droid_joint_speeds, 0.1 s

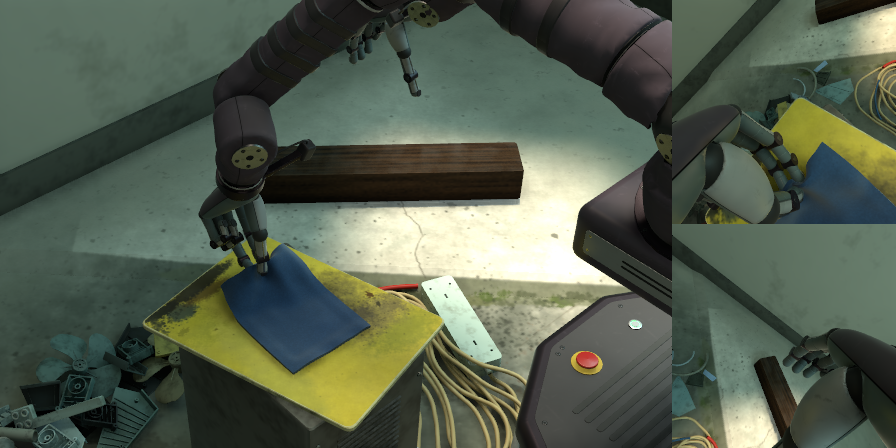R joints -55 78 -43 84 18 8 26, 678 53 548, 0 0 -100, 100 0 0, 114, tips 15 -24 137, 21 109 141, 4 109 141, -13 110 136, -28 111 118. L joints -5 73 -50 75 63 36 -67, 574 402 424, -37 4 -93, -92 11 38, 0, tips 15 -31 140, 24 -45 141, 5 -44 140, -9 -36 58, -23 -36 52. Torso joints 280. Camera -376 1109 1524, 56 -51 -66, -67 -74 0

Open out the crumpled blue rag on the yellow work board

[0.00, 0.00, 0.00, 0.00, 0.00, 0.00, 0.00, 0.00, 0.000, 0.000, 0.000, 0.000, 0.000, 0.000, 0.000, 0.000, 0.000, 0.000, 0.000, 0.000, 0.000, 0.000, 0.000, 0.01, 0.02, 0.01, -0.04, -0.03, 0.00, 0.04, 1.00, 0.000, 0.000, 0.000, 0.000, 0.000, 0.000, 0.000, 0.000, 0.000, 0.000, 0.000, 0.000, 0.000, 0.000, 0.000, 0.001]
